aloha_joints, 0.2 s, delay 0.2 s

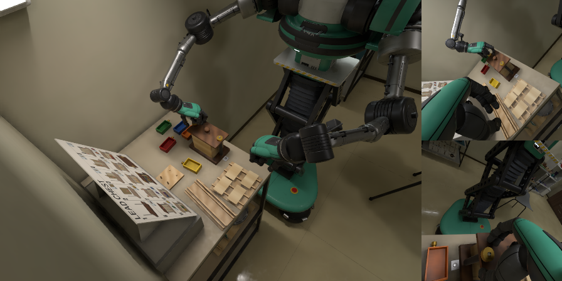R joints 66 43 -82 61 -73 96 50, 440 -279 938, 1 0 -100, -83 56 -1, 47, tips 15 16 124, 24 78 126, 7 78 125, -10 41 63, -21 39 59. L joints 55 24 -29 73 78 -101 -72, 527 135 1109, 9 -1 -100, 21 98 0, 13, tips 15 -33 124, 24 -61 125, 7 -61 125, -10 -40 66, -21 -39 60. Torso joints 404. Base. Camera 862 297 1672, -41 -48 -78, -67 74 -9
[0.957, 0.414, -0.514, 1.277, 1.358, -1.758, -1.259, 0.14, 0.015, -0.033, 0.124, 0.024, -0.061, 0.125, 0.007, -0.061, 0.125, -0.010, -0.040, 0.066, -0.021, -0.039, 0.060, 1.148, 0.747, -1.437, 1.070, -1.274, 1.675, 0.876, 0.49, 0.015, 0.016, 0.124, 0.024, 0.078, 0.126, 0.007, 0.078, 0.125, -0.010, 0.041, 0.063, -0.021, 0.039, 0.059, 0.404, 0.000, 0.000, 0.000]

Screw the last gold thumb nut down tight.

[0.957, 0.414, -0.514, 1.277, 1.358, -1.758, -1.259, 0.14, 0.015, -0.033, 0.124, 0.024, -0.061, 0.125, 0.007, -0.061, 0.125, -0.010, -0.040, 0.066, -0.021, -0.039, 0.060, 1.159, 0.739, -1.445, 1.072, -1.288, 1.700, 0.841, 0.49, 0.015, 0.015, 0.124, 0.024, 0.078, 0.125, 0.007, 0.078, 0.125, -0.010, 0.040, 0.066, -0.021, 0.039, 0.059, 0.404, 0.000, 0.000, 0.000]
